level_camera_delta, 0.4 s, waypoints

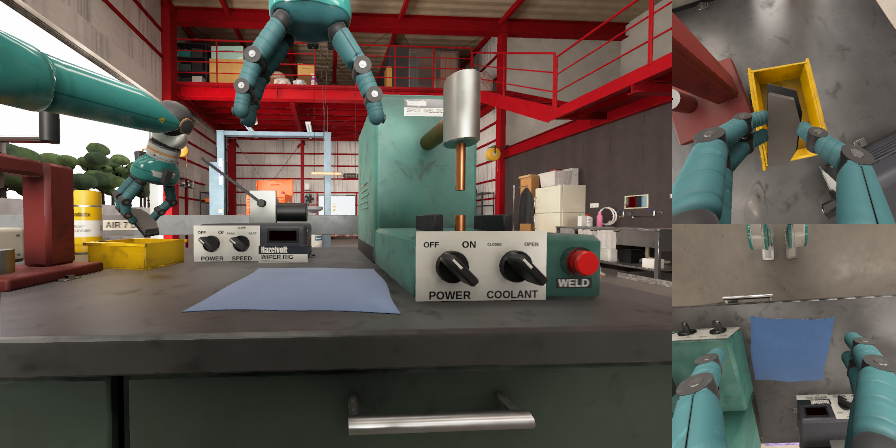R -28 -125 258, 0 100 0, -100 0 -4, 126, tips 0 -75 146, 12 74 147, -12 74 147. L -453 -11 533, -46 86 20, 41 0 91, 28, tips 0 22 145, 12 -23 147, -12 -23 147. Camera 931, 0 2 100, 100 0 0

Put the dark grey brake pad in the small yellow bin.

R500500500 L482520520501500501485t500485495i500512497m500513495
